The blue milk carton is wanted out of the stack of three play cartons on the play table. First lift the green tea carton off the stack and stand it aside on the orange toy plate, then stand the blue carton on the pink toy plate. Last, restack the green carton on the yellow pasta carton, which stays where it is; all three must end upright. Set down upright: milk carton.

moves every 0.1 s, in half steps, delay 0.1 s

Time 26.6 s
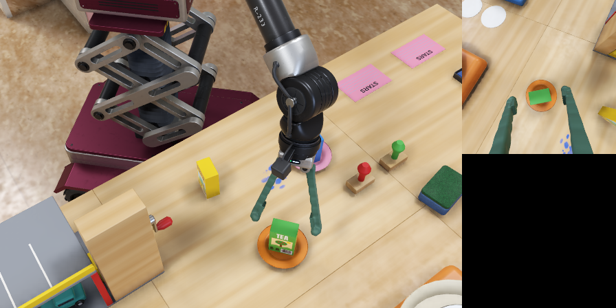C553 R520711367490594467404500528096e484600452

R496546495497500499500
R496542495
R497528497
R496518499
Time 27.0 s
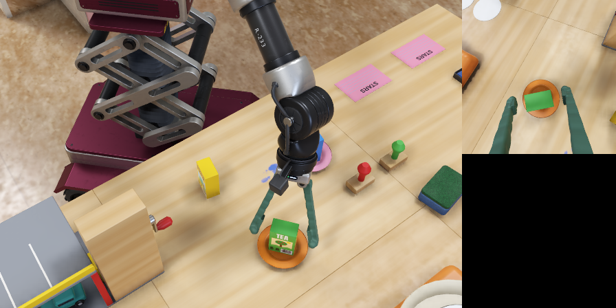C553 R519721366490594467404500528096e485607450

R496508501
hold
hold
hold
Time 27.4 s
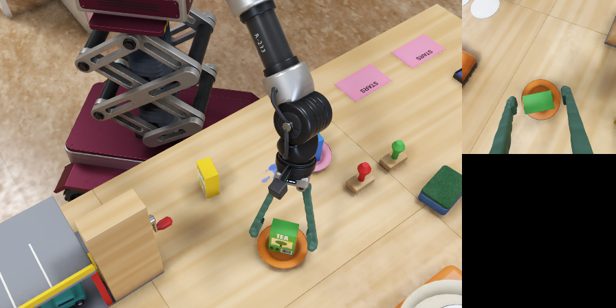C553 R519723365490594467404500528096e486609449

R498498501500500500460
R498498501500500500460
R496498501500500500460
R496498501500500500477
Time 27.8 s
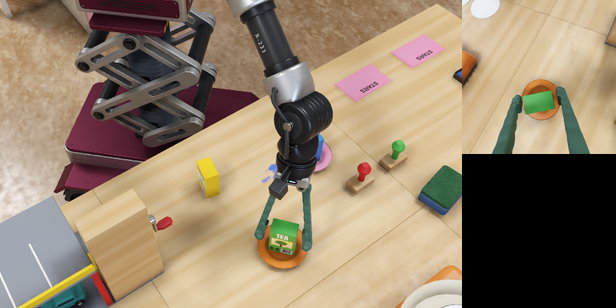C553 R520723365490594467404500528061e486609449

hold
hold
hold
hold
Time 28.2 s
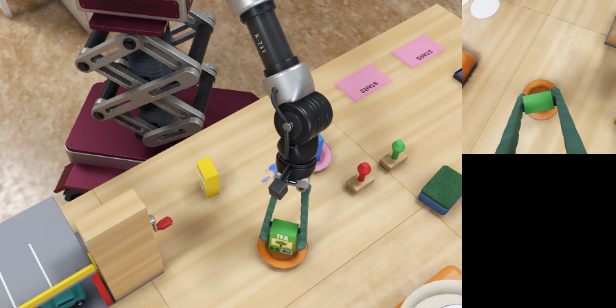C553 R519723365490594467404500528053e486610449

R496486501
R495470504
R486452514500508500500
R471440527500518500500
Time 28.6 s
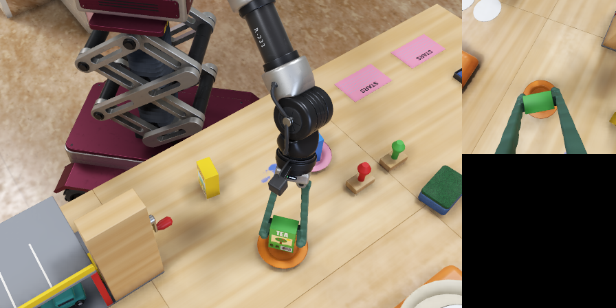C553 R519719366490594467404500529053e485607450

R457438541500528500500
R444444552502536499500
R439454555502538499500
R437460556503538501500
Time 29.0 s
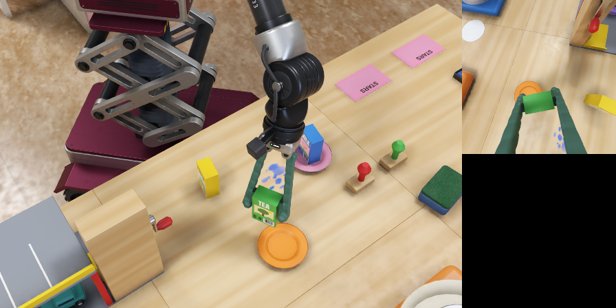C553 R509707375484594469413501549053e484592456

R438466558503538501500
R438470558503538501500
R436474559503540501500
R436480559503540501500
